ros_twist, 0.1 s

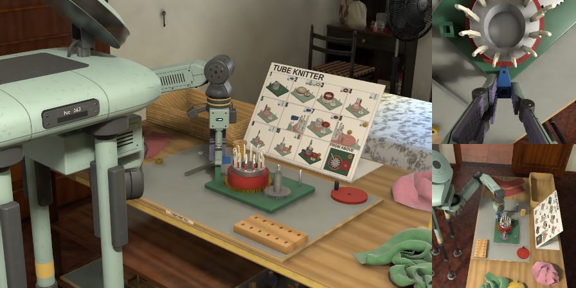R 591 15 108, 0 0 -100, -70 -71 0, 19. Base. Camera -648 -1124 763, 69 64 -34, 68 -73 1

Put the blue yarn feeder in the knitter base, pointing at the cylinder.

twist: {linear: {x: -0.001, y: 0.000, z: -0.032}, angular: {x: 0.00, y: 0.00, z: 0.00}}
gripper: {position: 0.000}
cmd_vel: {linear: {x: 0.000, y: 0.000}, angular: {z: 0.00}}
